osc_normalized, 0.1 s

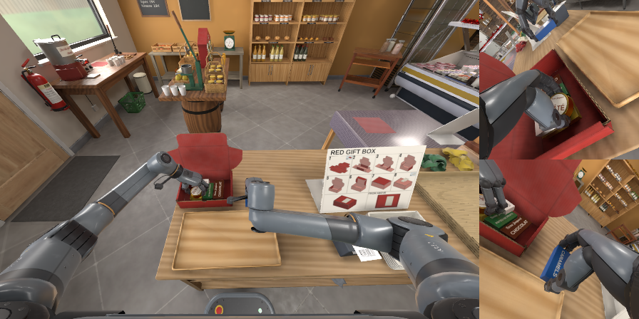R 481 -44 941, 2 0 -100, 100 0 2, 74, tips 17 2 124, 28 93 125, 6 93 125, -14 43 56. L 550 205 868, 0 -1 -100, -3 100 -1, 47, tips 16 -14 124, 26 -77 125, 6 -79 125, -13 -42 57. Base. Head 0 46. Camera 131 0 1522, 70 0 -72, 0 -100 0

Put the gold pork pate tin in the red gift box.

[0.000, 0.000, 0.000, 0.000, 0.000, 0.000, -0.23, 0.000, 0.000, 0.000, 0.000, 0.000, 0.000, 0.000, 0.000, 0.000, 0.000, 0.000, 0.000, 0.000, 0.000, 0.000, 0.000, 0.000, 0.000, 0.33, 0.000, 0.000, 0.000, 0.000, 0.000, 0.000, 0.000, 0.000, 0.000, 0.000, 0.000, 0.000, 0.000, 0.000, 0.000, 0.000, 0.000]
